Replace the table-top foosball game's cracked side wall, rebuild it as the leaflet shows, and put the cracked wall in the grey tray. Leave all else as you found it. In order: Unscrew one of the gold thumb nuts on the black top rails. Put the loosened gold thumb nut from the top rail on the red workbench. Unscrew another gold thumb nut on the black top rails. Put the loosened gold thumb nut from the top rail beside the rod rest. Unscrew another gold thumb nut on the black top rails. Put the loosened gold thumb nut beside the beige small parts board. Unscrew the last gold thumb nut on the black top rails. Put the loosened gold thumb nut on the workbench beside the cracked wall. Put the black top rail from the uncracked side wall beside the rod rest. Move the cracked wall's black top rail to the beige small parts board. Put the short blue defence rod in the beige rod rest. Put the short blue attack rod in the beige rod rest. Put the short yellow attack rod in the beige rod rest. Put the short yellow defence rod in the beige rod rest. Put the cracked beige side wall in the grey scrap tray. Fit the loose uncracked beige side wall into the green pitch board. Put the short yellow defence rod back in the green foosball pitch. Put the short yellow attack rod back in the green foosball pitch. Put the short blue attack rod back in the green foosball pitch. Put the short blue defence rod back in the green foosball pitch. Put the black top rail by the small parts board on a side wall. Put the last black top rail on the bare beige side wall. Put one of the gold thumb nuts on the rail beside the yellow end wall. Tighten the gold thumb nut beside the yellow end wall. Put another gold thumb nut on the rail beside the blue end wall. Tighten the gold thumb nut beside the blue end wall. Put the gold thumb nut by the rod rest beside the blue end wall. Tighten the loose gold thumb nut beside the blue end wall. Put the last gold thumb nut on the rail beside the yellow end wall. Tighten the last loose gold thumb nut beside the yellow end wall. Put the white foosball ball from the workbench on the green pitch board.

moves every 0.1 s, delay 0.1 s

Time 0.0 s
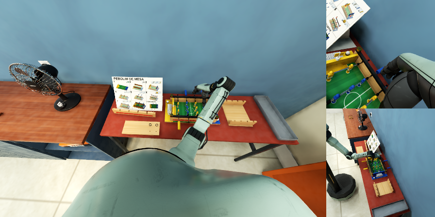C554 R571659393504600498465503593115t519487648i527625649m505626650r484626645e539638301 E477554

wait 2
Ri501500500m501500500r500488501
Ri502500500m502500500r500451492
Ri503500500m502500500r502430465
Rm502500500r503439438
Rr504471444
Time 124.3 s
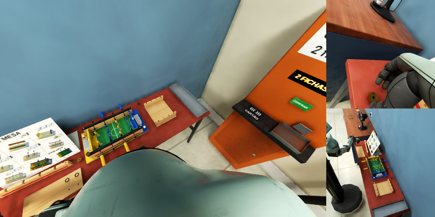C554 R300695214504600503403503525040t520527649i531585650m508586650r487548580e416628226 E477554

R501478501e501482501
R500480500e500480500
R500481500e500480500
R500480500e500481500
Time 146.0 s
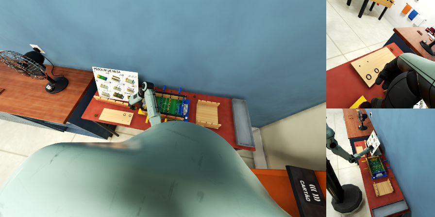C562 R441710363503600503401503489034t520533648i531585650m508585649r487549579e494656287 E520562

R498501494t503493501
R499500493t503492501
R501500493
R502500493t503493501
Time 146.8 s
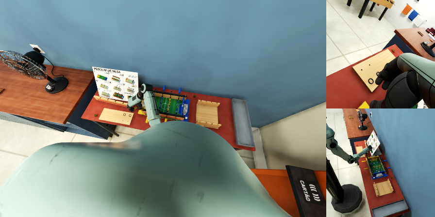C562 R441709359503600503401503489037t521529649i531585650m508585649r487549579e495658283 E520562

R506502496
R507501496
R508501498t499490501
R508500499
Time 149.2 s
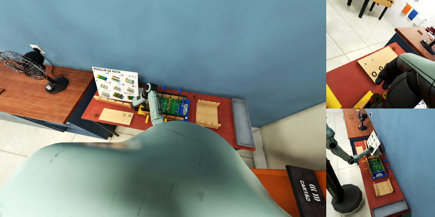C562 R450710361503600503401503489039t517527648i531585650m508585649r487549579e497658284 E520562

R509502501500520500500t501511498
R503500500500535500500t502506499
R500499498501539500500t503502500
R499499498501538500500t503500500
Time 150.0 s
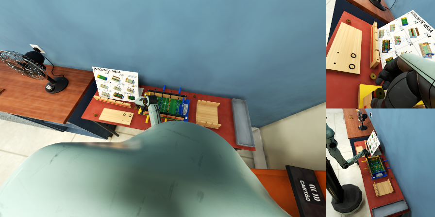C562 R455711363504600499433503574034t520532648i531585650m508585649r487549579e501665259 E520562

R500500499500529500500t499495501
R500499499500529500500
R499499500501528500500
R499500500501527500500
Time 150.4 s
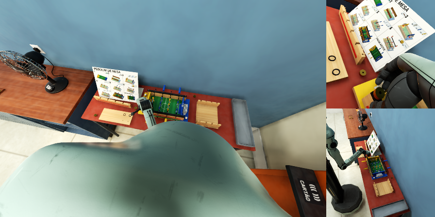C562 R456711362503600498471503596039t519527649i531585650m508585649r487549579e501666253 E520562

R500501500501528500500
R500500500500528500500
R500499500500528500500
R500500501500527499500t500503500i500498500
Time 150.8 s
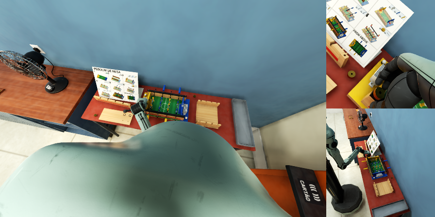C562 R457711361501600497514503599039t519527649i531585650m508585649r487549579e499666254 E520562

R499500501500518499500t500506500i500494500m501496501
R499500500t500509500i500491500m501492501
Rt500508500i500490500m500489500
R500499500500499500500i500494500m500494500
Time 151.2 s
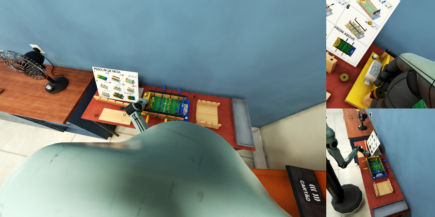C562 R457711361501600497529502596023t519535649i531577650m508578650r487549579e497665256 E520562

R500500500t500505500i500495500m500495500
R500500499500497500500t500503499i499498499m500497499
R500500499500488500500t501508497i499496498m500495497r500500497
R500501499500477500500t501512496i499494498m499493496
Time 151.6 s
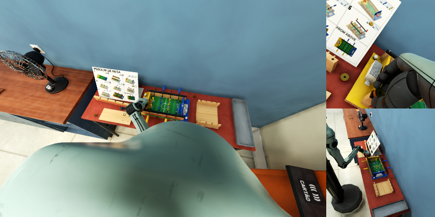C562 R457711361502600497521502598019t520537649i531574650m508576650r487549579e498666255 E520562

R500500499500472500500t501514496m499493497r500500496
R500499500500471500500i499494498r500500497
R500500500500472500500m500492497r500500497
R500499500500473501500i499494498r500500497
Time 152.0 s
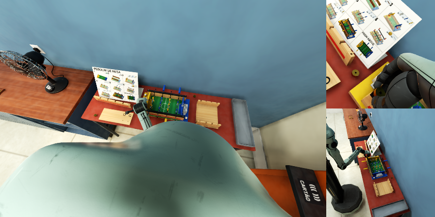C562 R456711362503600498478503598017t520538648i531573649m508575650r487549574e501666253 E520562

R500499500500473501500m500493497r500501497
R500499500500472500500
R500499500500471500500t500513496r500501497
R500499501500471500500
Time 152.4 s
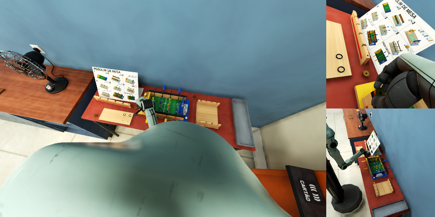C562 R455711362504600500439503579017t520538648i531573649m508575650r487550571e501666257 E520562

R500499501500471500500r500501497
R500499501500468500500
R500499501500465500500
R500499501500464500500r500501499
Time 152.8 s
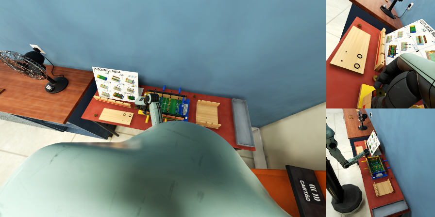C562 R454711362504600502409502542017t520537648i531572649m508575649r487551568e500664268 E520562

R499499501499461500500
R499499501499458499500
R499499502499456499500
R499499502499455499500
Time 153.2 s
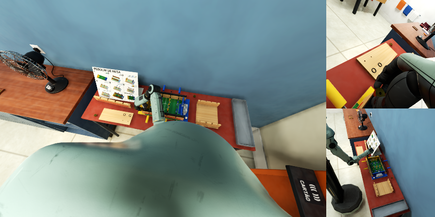C562 R452711361502600504401503489017t520537648i531572649m508575649r487552568e499659281 E520562

R498498501499462500500
R498497501500479500500
R499496501
R499495501t497515495m500495498
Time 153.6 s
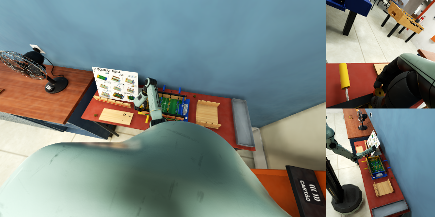C562 R452710360500600504415502447017t521537649i531573650m508574649r487552568e495651296 E520562

R498495501
R498495501
hold
hold
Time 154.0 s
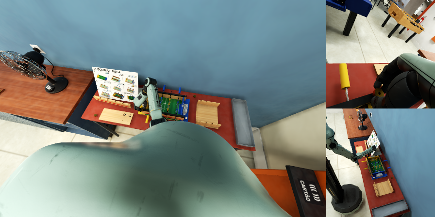C562 R452710360500600504415502447017t521537648i531573650m508574649r487552568e494651296 E520562

Rt498512497i499496499m500496499
Rt499505499i500498500m500498500
Rt501500500i500501500m500500499
Rt500500499m500501500
Rt500500499
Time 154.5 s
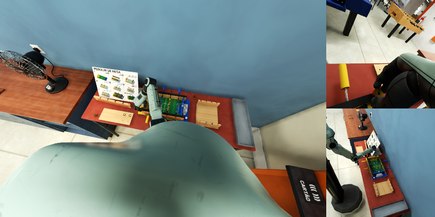C562 R452709361500600504415502447020t521535649i531574650m508575649r487552568e494651297 E520562

Rt499500500i500501500m500502500
Rt499499500i500503500m500503500
Rt499495500i500508500m500506500r500499502
Rt498491500i500510500m500509500r500498506
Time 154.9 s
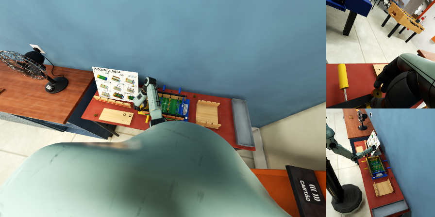C562 R451709361500600505415503447023t521534649i531575650m508577649r487552568e494651297 E520562

Rr500499506
Rt499497500r500499507
Rr500499506
R501500499500514500500r500498505
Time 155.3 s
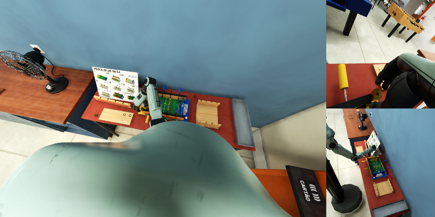C562 R451709361501600505415503447040t520526649i531585650m508585650r487550575e494651297 E520562

R501501499500534500500r500499503
R501502499500543500500
R501501499500545500500
R501501499500543500500
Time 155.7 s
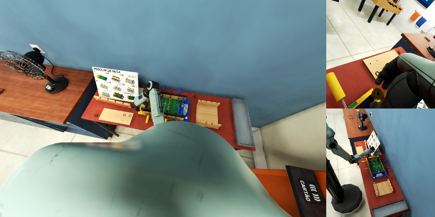C562 R452709362503600503400503494040t520527649i531585650m508586650r487548579e499659281 E520562

R500501499501540501500
R500501500501538500500
R501501500501536500500
R500501499501533500500
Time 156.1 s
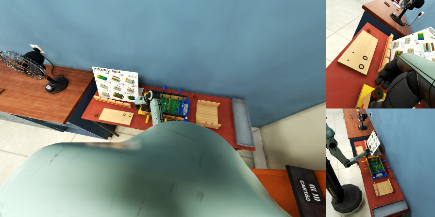C562 R455710363504600500415504552040t520527649i531585650m508586650r487548579e501664264 E520562

R500501499501532500500
R500501500501531500500
R500501500501529500500
R500501500501527500500
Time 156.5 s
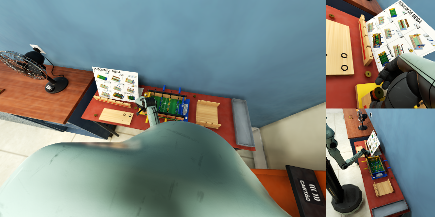C562 R456710363504600498449503586040t520527649i531585650m508586650r487548579e501666255 E520562

R500501500501527500500
R500501499500528499500
R500500499500528499500
R499500500500527499500
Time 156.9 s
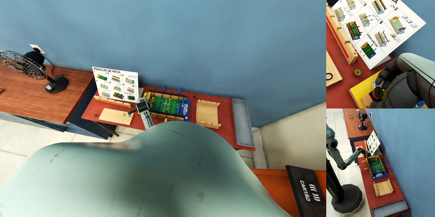C562 R457711362503600497489503599040t520527649i531585650m508586650r487548579e501666253 E520562

R499500500500528500500t500504500i500496500m500496500
R500500500500531500500t500508500i500493500m500493500
R500500501500532499500t500510500i500490500m500490500
R499500501500522499500t500504500i500496500m500496500
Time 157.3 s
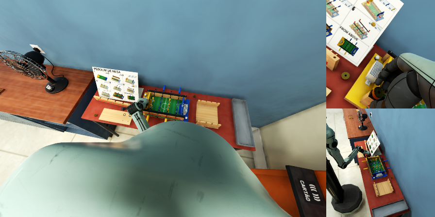C562 R458710361501600497528503596033t520530649i531582650m508582650r487548579e498665256 E520562

Rt500504499i499498499m500498499
R500500500499491500500t501509498i499497499m500497499r500500497
R501500500499477500500t501514496i499494498m500494498r500500496
R501499500500470500500
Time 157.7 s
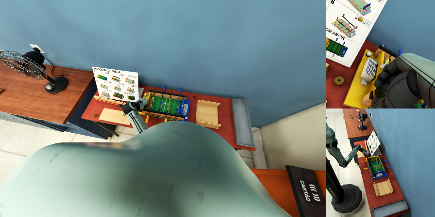C562 R458711361501600496536503593020t520537648i530575649m508576649r487548578e497665257 E520562

R502499500501469500500t500513496i500495499m500495498r500500497
R501499501501470500500r500500497
R501499501500471500500r500500497
R501499501500472501500i499495499r500501497
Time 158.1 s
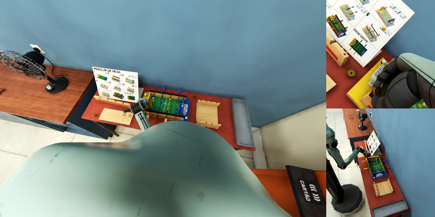C562 R457711362504600497491503600018t521538648i531574649m508575649r487548574e501666253 E520562

R501499501500472501500t499512497r500501497
R501499501501472500500
R501499501501472500500i499494498m499494498r500501497
R501500501500471501500
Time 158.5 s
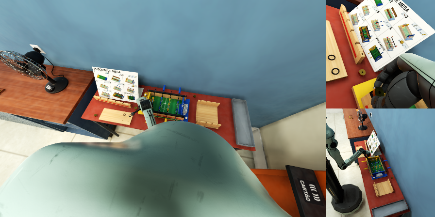C562 R456710363505600499451503587017t520538648i531574649m508575649r487549570e501666256 E520562

R501500501499469501500
R501500501500468500500r500502499
R500500502500467500500
R500500501499464500500
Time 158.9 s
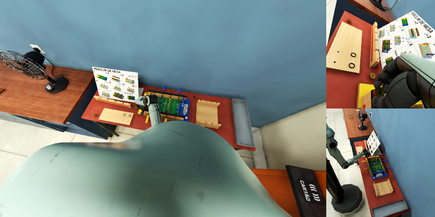C562 R455711363504600501421503561017t520539648i531574649m507574649r487551568e501665262 E520562

R501500501499462500500
R500500502499460500500
R500500502499457500500
R501499501500455501500
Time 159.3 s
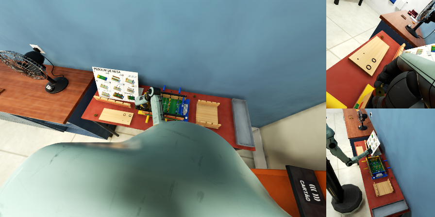C562 R453711362504600503400504500017t519539648i531574649m507574649r487552568e498658284 E520562

R501499501500456501500
R500498501499467500500
R500496501499485499500
R500495500
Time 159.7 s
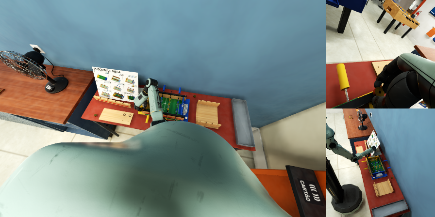C562 R452710361501600504415503448017t519539648i531574649m507575649r487552568e495651297 E520562

R500495500
R500497500
R500499500t502512496i498493498
hold
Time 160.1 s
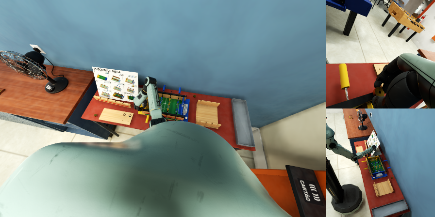C562 R452709361501600504415503447017t519539648i531574649m507575649r487552568e494651297 E520562

hold
R501494500
R500489499
R498488496500503501500
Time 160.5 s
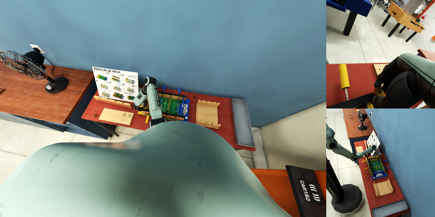C562 R452708361501600504415503447017t520539648i530575649m507575649r487552568e495651297 E520562

R496490492500506501500
R497494491500511500500
R498498492500515500500
R498500493500517500500
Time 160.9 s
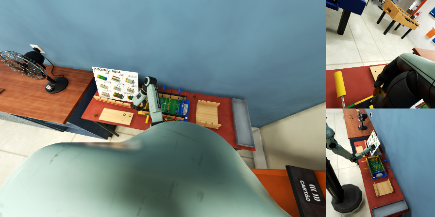C562 R451704358501600504409503459017t520539648i530575649m507575649r487552568e496655290 E520562

R497500493500518500500
R496500492500518500500
R496500491500518500500
R496500490500518501500
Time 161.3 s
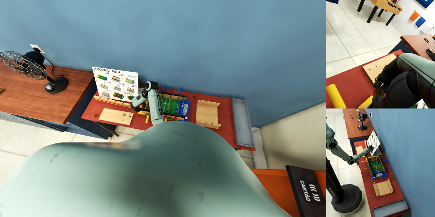C562 R450704356503600504401503485017t520539648i530575649m507575649r487552568e498660279 E520562

R496500490500518501500
R497501491500518500500
R497502491500517500500t501511497m501495498
R496502491500517500500
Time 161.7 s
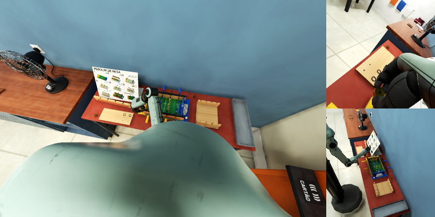C562 R449704352503600502401503513017t520539648i530575649m507575649r487552568e500663268 E520562

R496503492500518500500
R496504492501518500500
R497508493501517500500
R497524493500510500500
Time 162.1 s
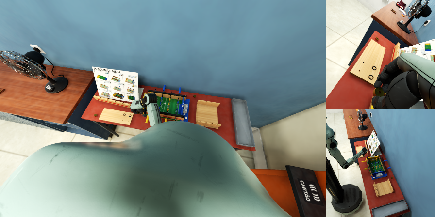C562 R448705349504600502408503540017t520539648i530574649m508575649r487552568e502666257 E520562

R497541494
R499547496
R500543499
R501534500
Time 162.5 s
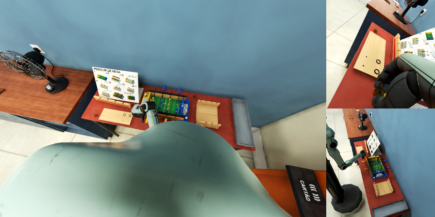C562 R448722347504600501411504545017t520539648i530574649m508575649r487552568e502666254 E520562

R500525500
R500516500
R500509500t501509498i499494499m500496499
R500504500t500503500i500498500m500499500
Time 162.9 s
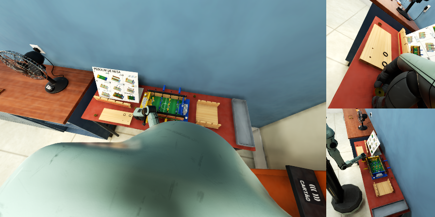C562 R448732347504600501411503545017t520539648i530574649m508575649r487552568e502666254 E520562

Rt500499500i500501500m500501500
R500500500
Ri500501499
Rt500500499i500501500m500501500
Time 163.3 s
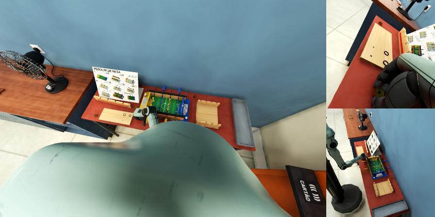C562 R448733347504600501411503545020t519536648i531576650m508576649r487552568e502666254 E520562

Rt500497500i500503500m500503500
Rt500492500i500508500m500508500r500498503
Rt500491500i500509500m500509500r500497507
Rt500493501i500506501r500497508
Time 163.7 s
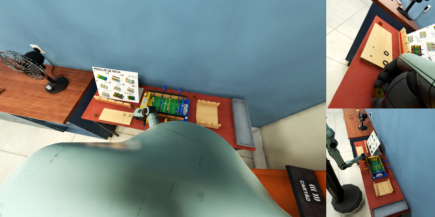C562 R448733347504600501411503545030t519532648i531581649m508581649r487551569e502666254 E520562

R500499500m500503501r500498507
R500492500r500499505
R500483500
R500475499r500500502
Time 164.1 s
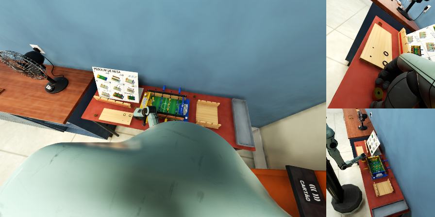C562 R448730347504600501411503545040t519527649i531585650m508586650r487548578e502666254 E520562

R500469499
R501461501
R504455504t500503500i500497500m500498500
R510457510500502500500m500499500
